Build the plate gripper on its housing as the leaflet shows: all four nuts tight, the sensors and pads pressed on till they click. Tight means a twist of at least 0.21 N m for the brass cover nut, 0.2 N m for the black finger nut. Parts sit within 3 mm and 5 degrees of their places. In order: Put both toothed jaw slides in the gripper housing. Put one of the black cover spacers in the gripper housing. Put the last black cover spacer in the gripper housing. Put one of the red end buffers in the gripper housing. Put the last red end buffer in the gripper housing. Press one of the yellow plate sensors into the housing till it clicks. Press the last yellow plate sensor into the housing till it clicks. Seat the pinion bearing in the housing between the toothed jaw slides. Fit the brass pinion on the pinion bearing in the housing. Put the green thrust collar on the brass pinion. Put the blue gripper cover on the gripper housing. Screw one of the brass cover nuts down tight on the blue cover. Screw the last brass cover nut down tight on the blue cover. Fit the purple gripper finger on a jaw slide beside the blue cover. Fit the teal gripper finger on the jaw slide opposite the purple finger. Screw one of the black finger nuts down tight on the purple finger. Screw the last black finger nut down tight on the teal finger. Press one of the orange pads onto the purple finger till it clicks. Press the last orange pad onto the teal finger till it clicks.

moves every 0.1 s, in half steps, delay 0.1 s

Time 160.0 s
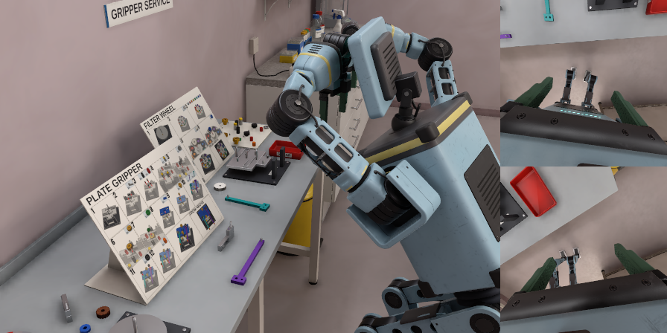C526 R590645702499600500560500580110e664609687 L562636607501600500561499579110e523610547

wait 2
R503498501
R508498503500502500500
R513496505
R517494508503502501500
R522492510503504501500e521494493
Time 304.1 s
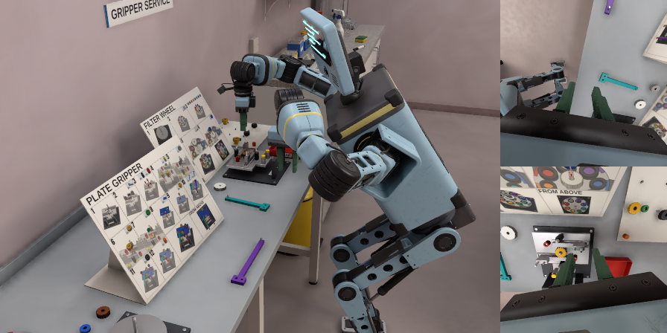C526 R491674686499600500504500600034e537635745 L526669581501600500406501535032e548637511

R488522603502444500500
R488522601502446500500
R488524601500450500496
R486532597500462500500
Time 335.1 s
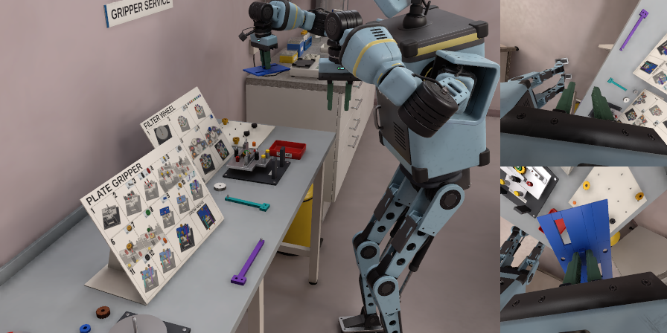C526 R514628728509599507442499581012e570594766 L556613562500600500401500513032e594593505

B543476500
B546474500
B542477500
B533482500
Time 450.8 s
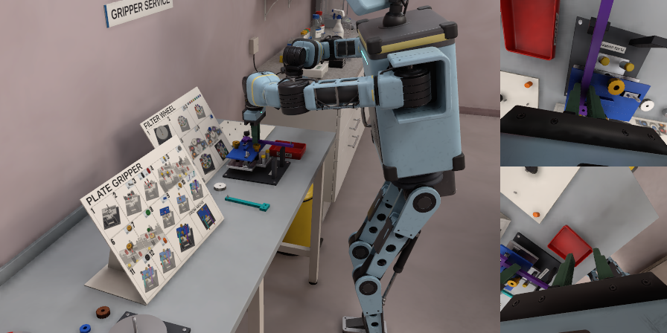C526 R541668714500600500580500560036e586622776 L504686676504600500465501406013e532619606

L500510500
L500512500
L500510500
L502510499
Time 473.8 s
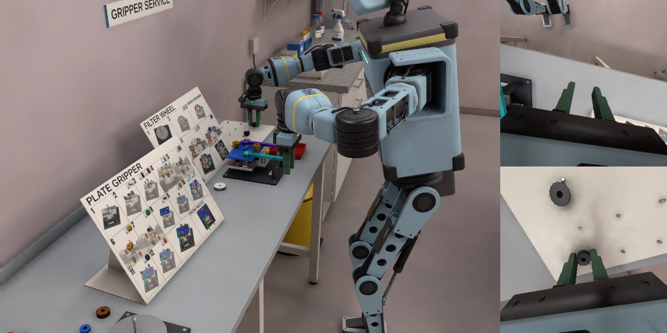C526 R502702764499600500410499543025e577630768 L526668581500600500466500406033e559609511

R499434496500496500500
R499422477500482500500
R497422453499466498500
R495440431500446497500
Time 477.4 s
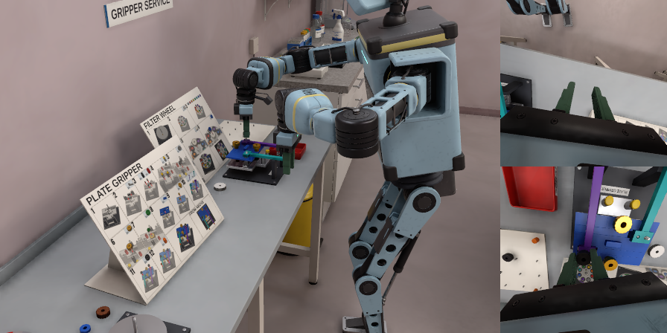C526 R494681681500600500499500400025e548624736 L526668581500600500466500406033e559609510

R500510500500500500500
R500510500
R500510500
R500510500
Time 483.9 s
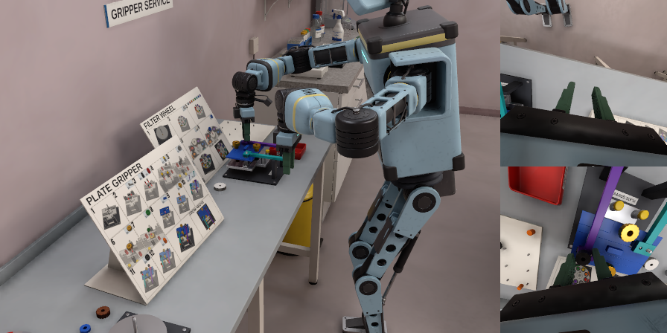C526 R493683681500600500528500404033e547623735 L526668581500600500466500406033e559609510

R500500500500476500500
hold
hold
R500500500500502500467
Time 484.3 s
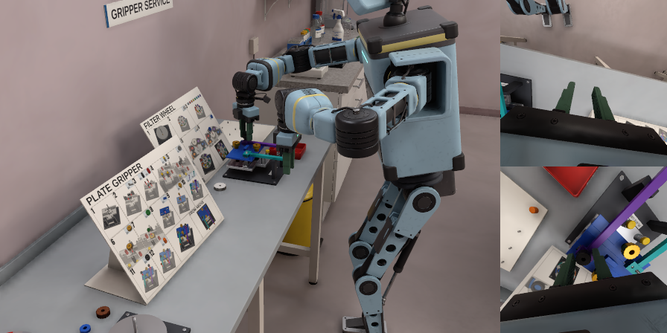C526 R494683681500600500555500417033e547623736 L526668581500600500466500406033e559609511

hold
hold
hold
R500500500500508500500
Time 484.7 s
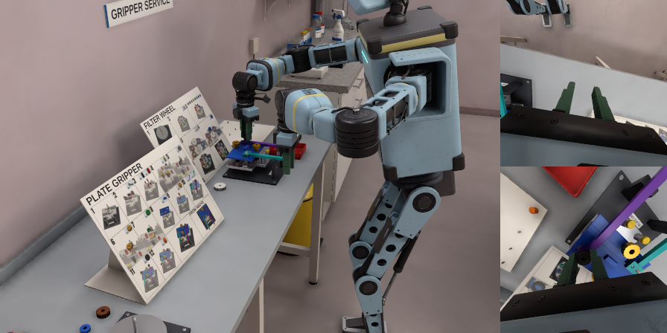C526 R494683681500600500555500416025e547623736 L526668581500600500466500406033e559609511

R500500500500548500500
R500500500500592500500
R500500500500610500500e500506500
R500500500502614499500
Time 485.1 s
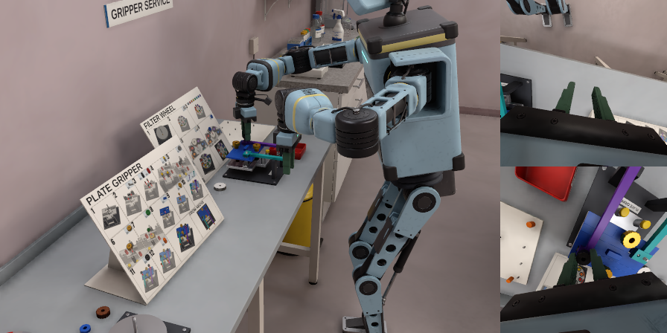C526 R494683681500600500522500402025e548624736 L526668581500600500466500406033e559609511

R500500500502614499500
R500500500502614499500
R500500500502614499500
R500500500502614499500e503510497
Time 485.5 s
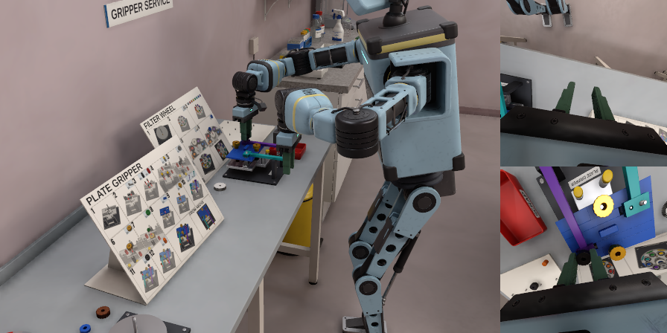C526 R494683681500600500440500420025e548627735 L526668581500600500466500406033e559609510

R500500500502614499500
R500500500502616499500
R500500500500616500500
R502500499500614500500e503512497
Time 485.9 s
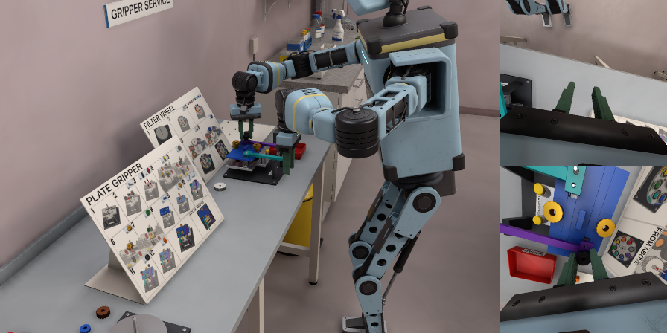C526 R493683681500600500400500495025e549630734 L526668581500600500466500406033e559609510

R502500499500614500500
R500500500500614497500
R500500500500614497500
R500500500500616500500e503514495
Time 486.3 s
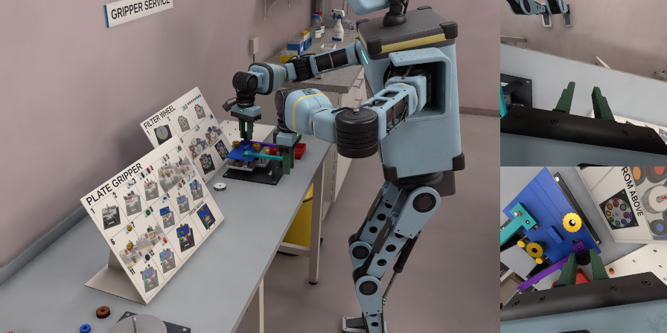C526 R493683681500600500432500573025e550633734 L526668581500600500466500406033e559609510

R502500499500616500500
R500500500500614500500
R500500500500614500500
R500500500500614500500
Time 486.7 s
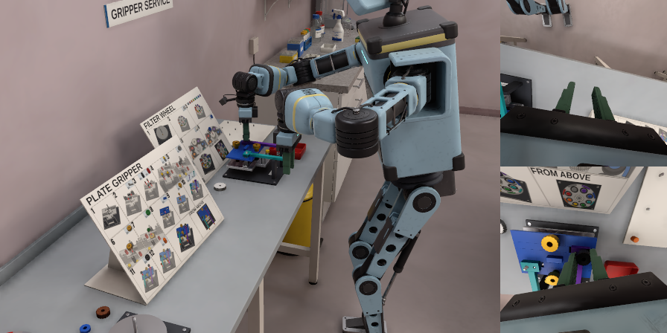C526 R494683681500600500513500599025e551637732 L526668581500600500466500406033e559609510

R500500500500614500500e505516491
R500500500500616500500
R500500500500616500500
R500500500500614500500
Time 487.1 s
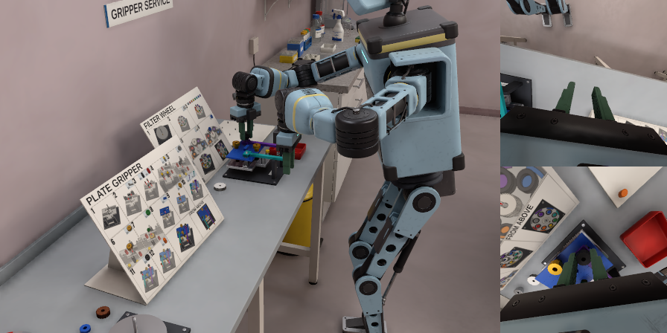C526 R494683681500600500584500554025e552641729 L526668581500600500466500406033e559609510

R500500500500614500500e505520488
R500500500500606500510
R500500500500566500509
hold
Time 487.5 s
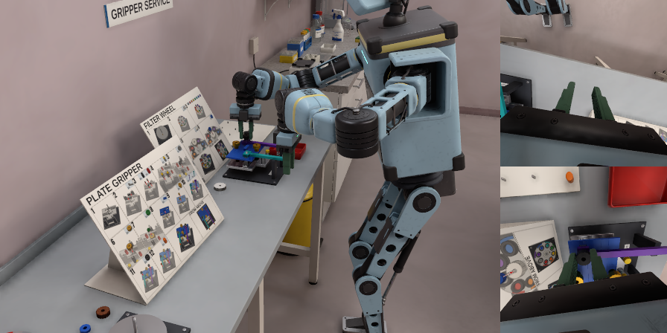C526 R494683681500600500596500472030e554646726 L526668581500600500466500406033e559609510

hold
R500500500500492500500
R500500500500452500500
R500500500500408500500
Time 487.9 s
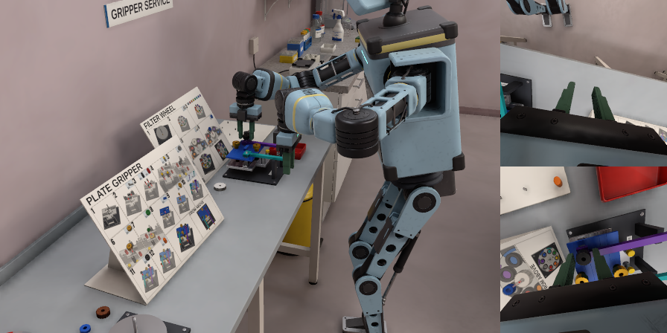C526 R494683681500600500594500465034e554647726 L526668581500600500466500406033e559609510

R500500500498388501500
R500500500498386501500e493474519
R500500500498386501500
R500498500500386500500
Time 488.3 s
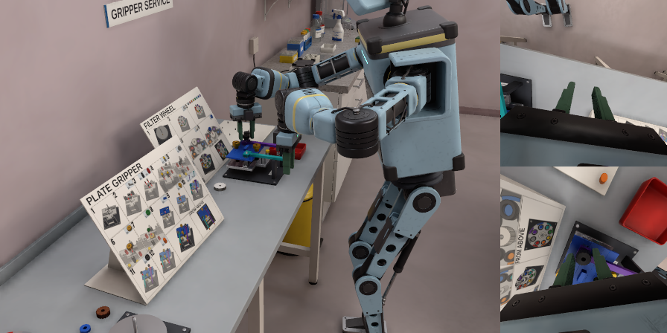C526 R494684681500600500592500540034e552642729 L526668581500600500466500406033e559609510

R500500500500386500500
R499500498498386501500
R500500500498386501500e492476512
R500500500500386500500
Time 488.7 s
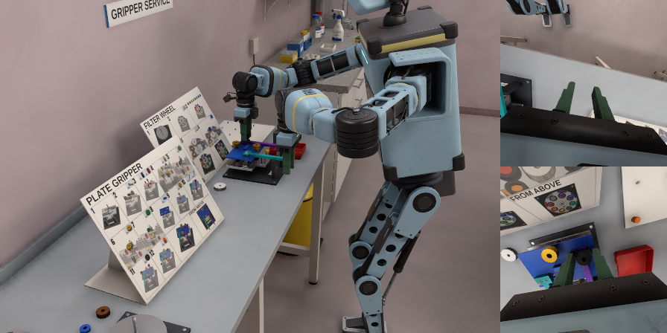C526 R494683681500600500528500596034e551638731 L526668581500600500466500406033e559609511

R500498500500384500500
R500500500500384500500
R500500500500386500500
R500500500498386501500
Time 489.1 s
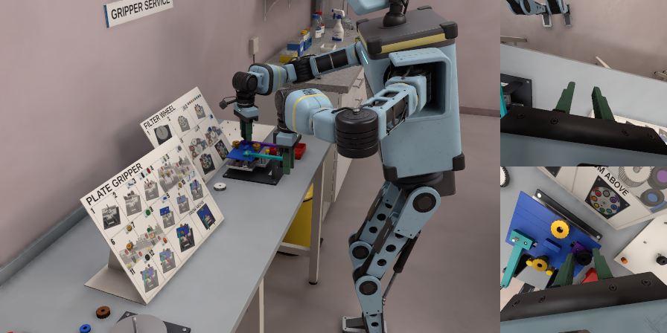C526 R494683681500600500444500583034e550633733 L526668581500600500466500406033e559609510

R500498500498386501500
R500500500500386500500e494480505
R499500498500386500500
R500500500500386500500
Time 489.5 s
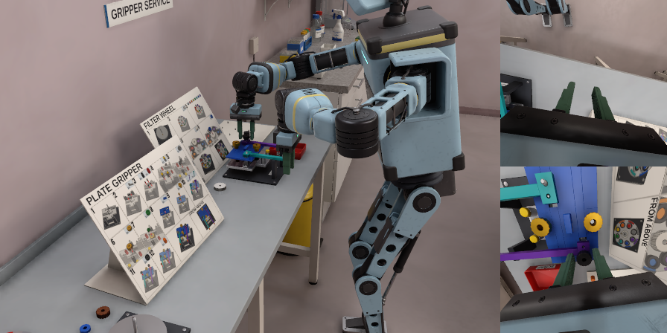C526 R494683681500600500401500511034e549630734 L526668581500600500466500406033e559609510

R500498500498386501500
R501500502498386501500
R500500500500384500500
R499500498500384500500e496482501
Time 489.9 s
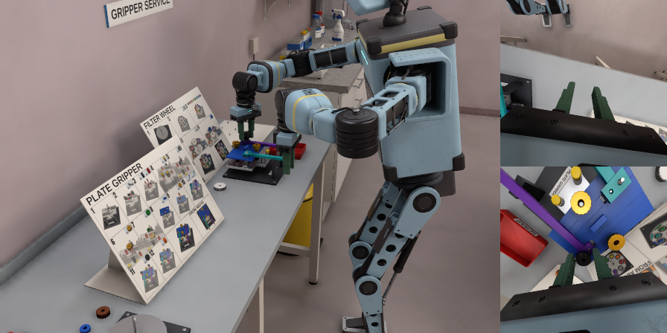C526 R494683681500600500428500431034e548627735 L526668581500600500466500406033e559609510

R499500498498386501500
R500500503498386501500
R501500502500386500500
R502500499500394500500
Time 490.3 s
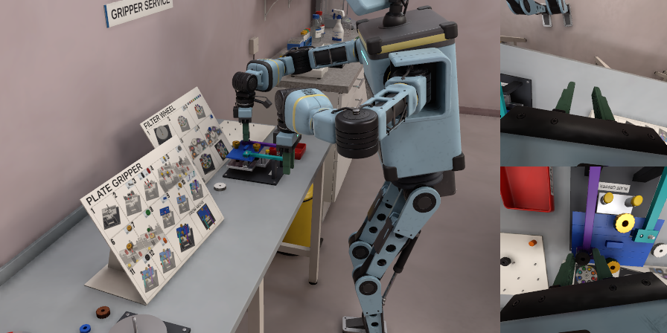C526 R493683681500600500507500400034e548624736 L526668581500600500466500406033e559609510

R500500497500434500500
R500500500500476500500
hold
hold
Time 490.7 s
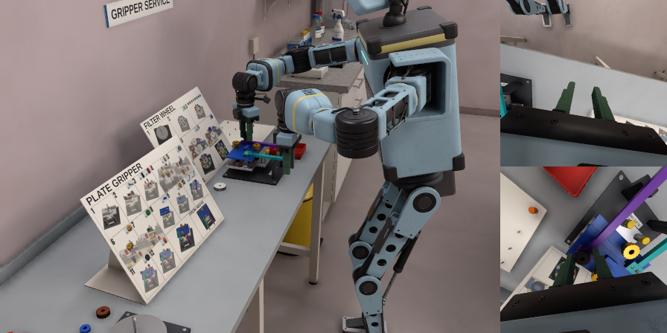C526 R494683681500600500556500417034e547623735 L526668581500600500466500406033e559609510

R500500500500502500467
hold
hold
hold
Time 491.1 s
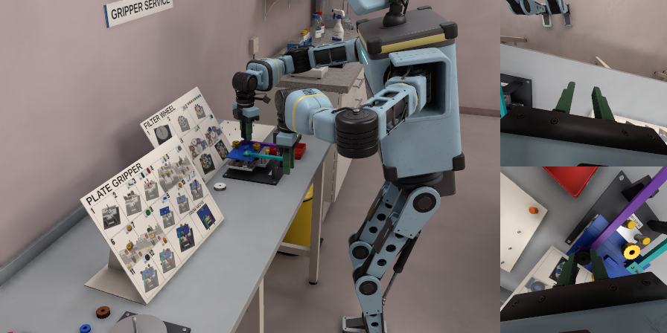C526 R494683681500600500555500417025e547623736 L526668581500600500466500406033e559609510

R500500500500508500500
R500500500500548500500e500498500
R500500500500592500500
R500500500500610500500
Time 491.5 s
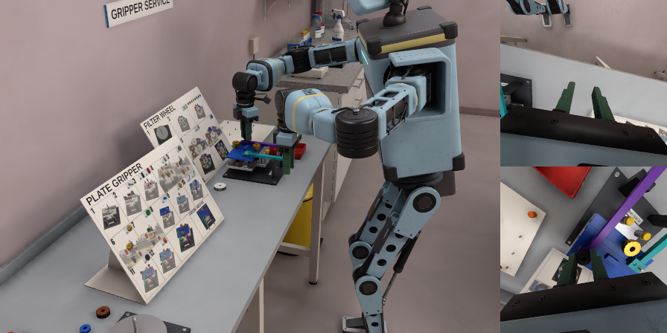C526 R494683681500600500541500409025e547623736 L526668581500600500466500406033e559609510

R500500500500614500500
R500500500502614499500e500508497
R500500500502614499500
R500500500502616499500
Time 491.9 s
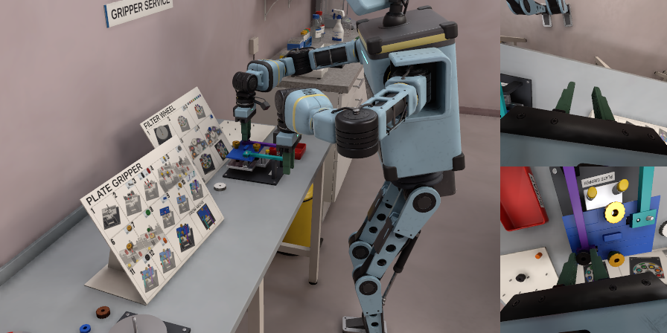C526 R494683681500600499458499409025e548626736 L526668581500600500466500406033e559609510

R500500500502616499500
R500500500502614499500e501508494
R500502500502614499500
R500502500502614499500
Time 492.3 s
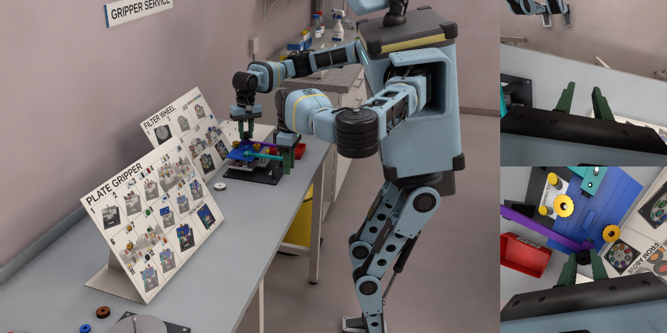C526 R493683681500600500403500474025e549628735 L526668581500600500466500406033e559609510

R502502499502614499500
R502500499500614497500
R502500499499614498500e502512496
R502500499499616498500
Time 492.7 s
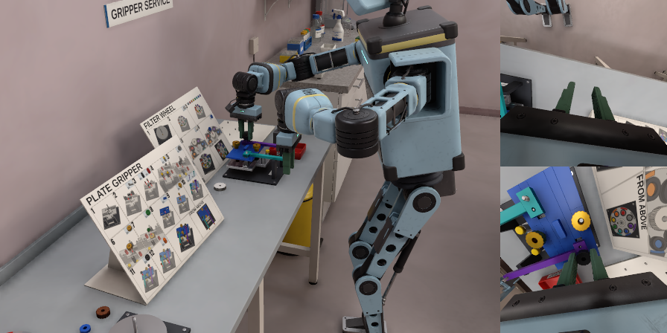C526 R493683681500600500418500557025e549632734 L526668581500600500466500406033e559609510

R500500500500616500500
R500500500500614500500
R500500500499614498500
R500500500499614498500e505514493
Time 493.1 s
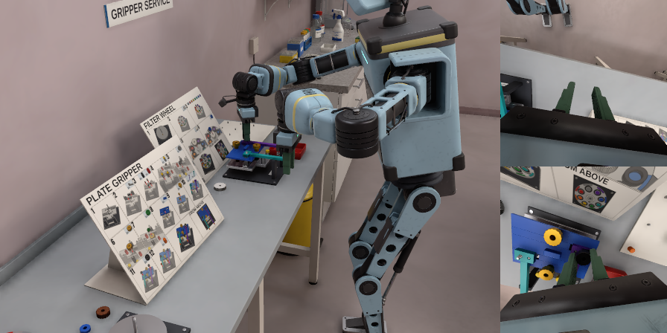C526 R494684681500600500491500600025e550636732 L527668581500600500466500406033e559609510

R500500500500616500500
R500500500500616500500
R500500500500614500500
R500500500500614500500
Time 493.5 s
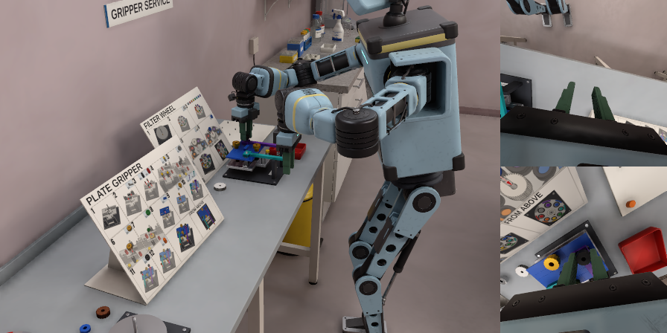C526 R494684681500600500571500571025e552640730 L526668581500600500466500406033e559609511

R500500500500614500500e507518489
R500500500500614500500
R500500500500608500510
R500500500500566500508
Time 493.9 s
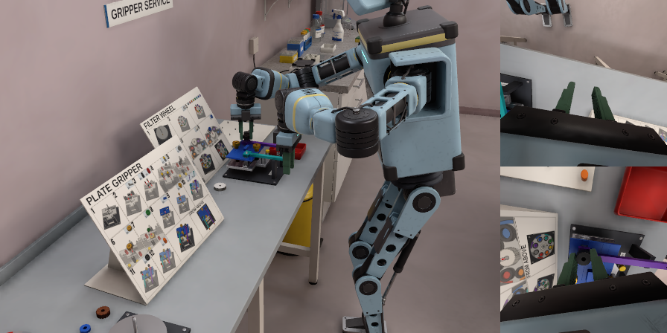C526 R494684681500600500600500492025e553644727 L526668581500600500466500406033e559609510

R500500500500522500500
hold
R500500500500492500500
R500500500500450500500
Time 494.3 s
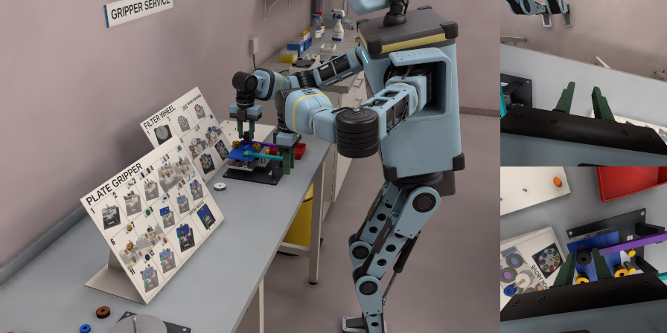C526 R494684681500600500593500462033e554647726 L526668581500600500466500406033e559609511

R499500498500408500500e491478518
R500500500498390501500
R500500500498386501500
R500498500500384500500
